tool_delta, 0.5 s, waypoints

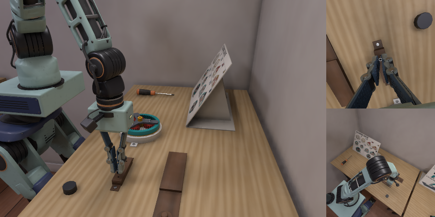R -129 410 524, 0 100 0, -98 0 17, 8. Base. Camera 466, 0 42 91, 100 1 0

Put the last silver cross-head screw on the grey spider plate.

R445504469500500500498 B500500500
